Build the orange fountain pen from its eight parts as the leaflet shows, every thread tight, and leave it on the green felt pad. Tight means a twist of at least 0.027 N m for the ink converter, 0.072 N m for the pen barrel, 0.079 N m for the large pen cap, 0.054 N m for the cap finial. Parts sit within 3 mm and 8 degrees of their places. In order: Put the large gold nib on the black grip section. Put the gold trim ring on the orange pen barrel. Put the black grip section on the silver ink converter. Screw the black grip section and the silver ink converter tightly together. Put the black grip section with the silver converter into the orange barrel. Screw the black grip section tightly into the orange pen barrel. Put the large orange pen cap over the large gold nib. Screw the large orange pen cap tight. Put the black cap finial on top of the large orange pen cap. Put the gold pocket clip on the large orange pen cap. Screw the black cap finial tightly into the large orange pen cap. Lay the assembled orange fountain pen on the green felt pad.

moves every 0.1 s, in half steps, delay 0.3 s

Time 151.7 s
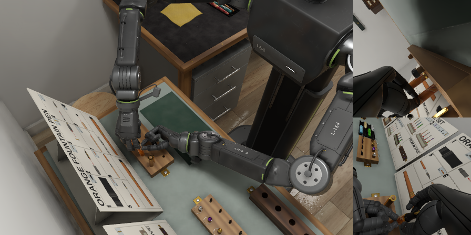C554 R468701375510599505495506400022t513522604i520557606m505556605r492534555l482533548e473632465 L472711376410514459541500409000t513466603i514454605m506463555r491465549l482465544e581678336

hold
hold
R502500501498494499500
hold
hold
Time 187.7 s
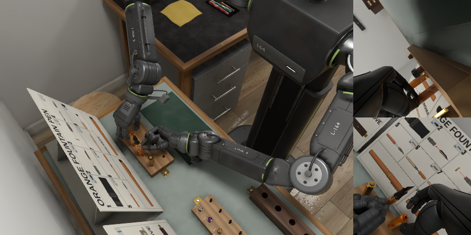C554 R463703384500600500435500424026t513520605i520559605m505559606r492534555l482533550e473626470 L472711376410514459541500409000t513465603i514454605m506464557r491465551l482466546e581678336

R503526499e500510488
R503520499
hold
hold
Rt500503500i500497500m500496500
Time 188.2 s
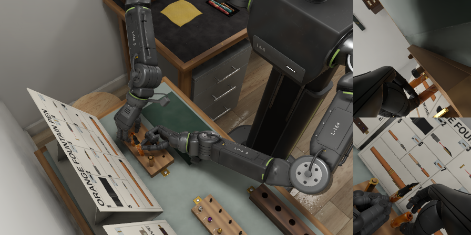C554 R463707384500600500435500424026t513520605i520559605m505559606r492534555l482533550e473628469 L472711376410514459541500409000t513465603i514454605m506464557r491465551l482466546e581678336

Rt500506500i500495500m500494500
Ri500495500m500494500
Rt499505500i500495500m500494500
Rt499505500i500495500
Rt500503499i500498500m500497499
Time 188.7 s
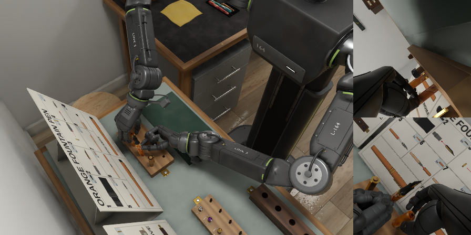C554 R463708384500600500435500424019t513524605i520555605m505555606r492534555l482533550e473628468 L472711376410514459541500409000t513465603i514454605m506464557r491465551l482466546e581678336

Rt501508498i499497499m500496498r500500498l500500499
Rt501511496i499496498m500495497l500500498
Rr500500497
Rt501511497i499495499m500494498l501500498
Rr500500498l501500498
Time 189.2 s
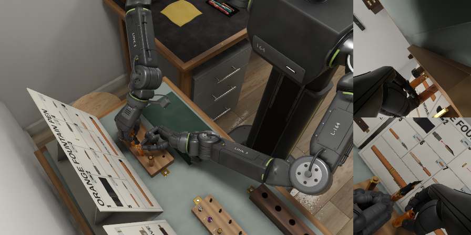C554 R463708384500600500435500424012t513527605i520551605m505551606r492534555l482533549e473628468 L472711376410514459541500409000t513465603i514454605m506464557r491465551l482466546e581678336

Ri499494498r500500498
Rm500493497r500500498l500500498
Rt501511496r500500498l500500498
Rt501512496r500500498
hold
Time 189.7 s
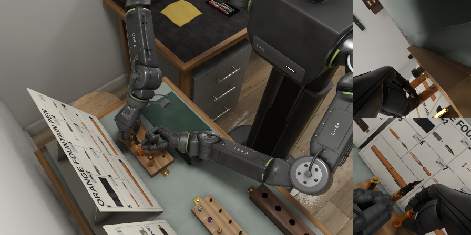C554 R463708384500600500435500424010t513528605i520551605m505550606r492533551l483533546e473628468 L472711376410514459541500409000t513465603i514454605m506464557r491465551l482466546e581678336

Rr500501498l500501499
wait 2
R501478498e500498509
R501456498r499501499l500501499e499496518
R502432501500498500500
R501418503500494500500
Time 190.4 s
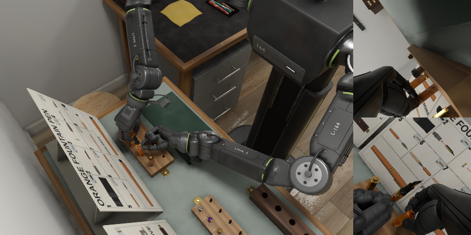C554 R463708384500600500435500424010t513528604i520551605m506550605r492534548l482534544e473628468 L472711376410514459541500409000t513465603i514454605m506464557r491465551l482466546e581678336

R501400503500482500500
R500384500499468497500
R497382501499444495500
R496388500496420491500
R495402493493402492500
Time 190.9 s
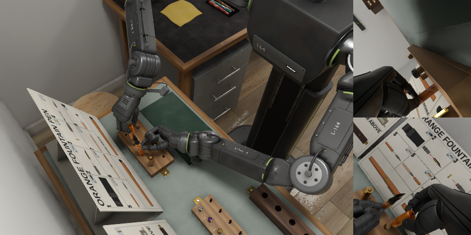C554 R463694384500600500439500421010t513528604i520551605m506550605r491535547l482535543e473625473 L472711376410514459541500409000t513465603i514454605m506464557r491465551l482466546e581678336

R496418482492394491500
R499442469490390490500
R504466461491390488500
R508488454491392488500e494554398
R511502453491400488500e504542385 Lt501497500
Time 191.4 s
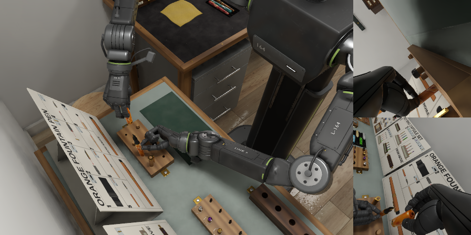C554 R462675383505600500489501401010t513528604i520551605m506550605r491535547l482535543e474621479 L472711376410514459541500409000t513465603i514454605m506464557r491465551l482466546e581678336

R511518460492422491500
R510526471494450494500
R507524483497474498500
hold
L496498495
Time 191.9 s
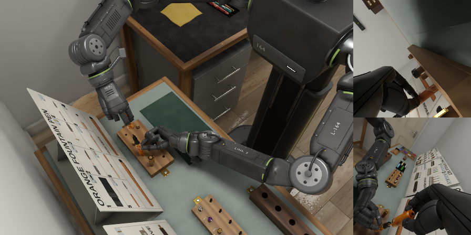C554 R463673376512599501552495414010t513528604i520551605m506550605r491535547l482535543e473630462 L472711376410514459541500409000t513465603i514454605m506464557r491465551l482466546e581678336

Lm500499499r500500499l501500499
Lm500499498r500500498
L495498493t501498499i501505498l500499498
R502502501 Lt501500500l500499499
R503510502 Li500504499
R503522502 Lt501497499i501506498
R504528500 Lm500500501
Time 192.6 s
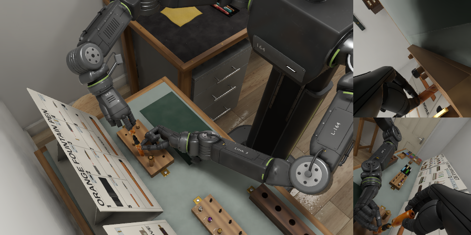C554 R464676374513599501558493419010t513528604i520551605m506550605r491535547l482535543e474633458 L472711376410514459541500409000t513465603i514453605m506463555r491465549l482466545e581678336

R504532500
R504530500
R504528500
R503520499
hold
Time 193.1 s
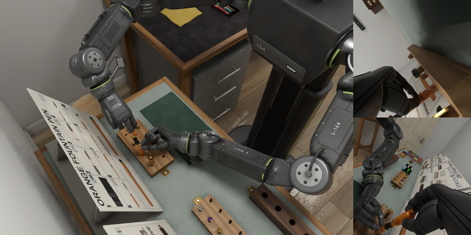C554 R465680374513599501558493419010t513528604i520551605m506550605r491535547l482535543e474634458 L472711376410514459541500409000t513465603i514453605m506463556r491465549l482466545e581678336

hold
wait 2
R503502499
R503506499
R504510500e501498498
R504514500
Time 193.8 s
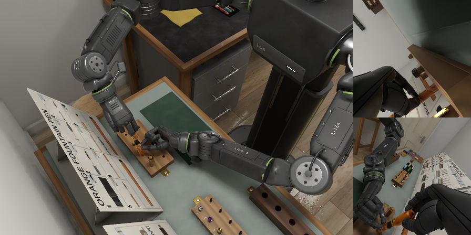C554 R465683374513599501558493419010t513528604i520551605m506550605r491535547l482535543e474636458 L472711376410514459541500409000t513465603i514453605m506463556r491465549l482466545e581678336

R504514500
R504514500
R503514499
R503514499
R503516499
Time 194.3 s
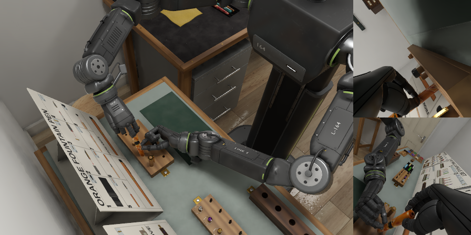C554 R465685374513599501558493419010t513528604i520551605m506550605r491535547l482535543e474636458 L472711376410514459541500409000t513465603i514453605m506463556r491465549l482466545e581678337

R503516499
R503514499
R503510499
hold
Lr500500501l500501501
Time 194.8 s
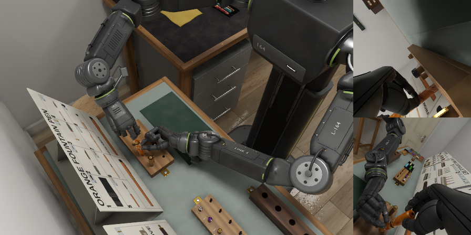C554 R466688374513599501558493419010t513528604i520551605m506550605r491535547l482535543e474638458 L472711376410514459541500409000t513465603i514453605m506463556r491465549l482466545e581678337

R500500500
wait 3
R503500499i500496499r500501499
hold
R503500499500502500500t502514495i499495499
R502500501502504501500t502515494m499493497
R502500501504520500500
R502500501509558500500t502515495i499494498
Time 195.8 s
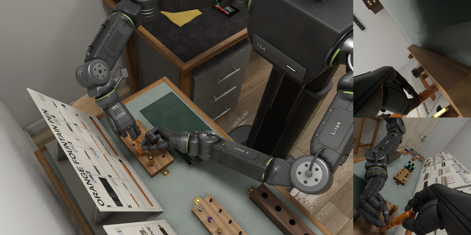C554 R466689374513599501558493419010t513528604i521551605m506550605r491536547l482535543e474638458 L472711376410514459541500409000t513465603i514453605m506463556r491465550l482466546e581678337

R502500501513598501500e492448558
R502500501516624500500t501514495
R503500499515634502500
R504500500515636502500
R504500500515634502500e523400472
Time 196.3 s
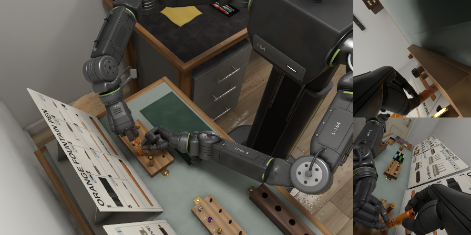C554 R466689374512599503529499404010t513528604i521551605m505550605r491536547l482535543e473636463 L472711376410514459541500409000t513465603i514453605m506463556r491465550l482466546e581678337

R503500499515636502500e521434455
R501500498517640503500e518474441
R498500499518644505500
R499500497519648506500e530488399 Lm500501501
R499500497521648507500e542482381
